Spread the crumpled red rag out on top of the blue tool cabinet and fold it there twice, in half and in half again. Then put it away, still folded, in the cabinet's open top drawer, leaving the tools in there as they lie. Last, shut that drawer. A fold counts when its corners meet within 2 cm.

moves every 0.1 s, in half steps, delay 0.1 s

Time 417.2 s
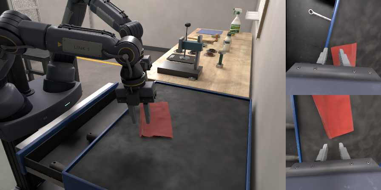C527 R499601393518598501595483475041e412534400 L498601459518598501595482475040e433513505

R494476469504520486500 L492476535502520487500
R494488482500512493500 L496488521500510493500
R497494495 L498494508501504497500
L498498501
hold
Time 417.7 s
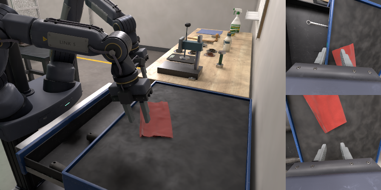C527 R498596387526597500590476464042e406530397 L497597465526597500590476464042e428508513

hold
hold
hold
R497500502
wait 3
R497498511503508498500 L507500492503508501500
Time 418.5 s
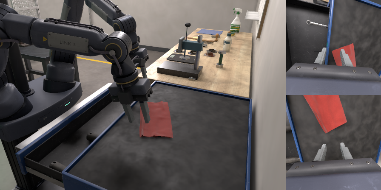C527 R498597388525597500590476464042e406529397 L497597465526597500590476464042e428508513

R494498522508516493500 L517500481504518500500
R494500534511526491500 L525500472505528501500
R492500539514530492500 L529500467507532500500
R494500542516532491500 L532502463507534500500
R494500542516534491500 L533502460508536502500
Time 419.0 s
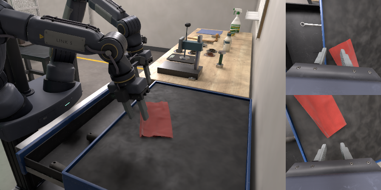C527 R497597393530595503582475448042e403526398 L502597460525597500583479448042e433511509

R493502541516534491500 L531502461508536502500
R494502542514534492500 L533502460507536500500
R494504542514532492500 L533504460507536500500
R497502543516532491500 L532504463507536500500
R496504541516534491500 L531504461507536500500
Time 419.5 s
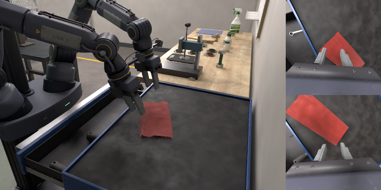C527 R497598404539592505560478423042e398521402 L511598449523597499562485423042e442519501

R496506541516534491500 L531504461507536500500
R500506544515534489500 L529506458508536502500
R501510541516534491500 L530508460508536502500
R502510540514532492500 L527510459507534500500
R504514539516532491500 L527512459507536500500
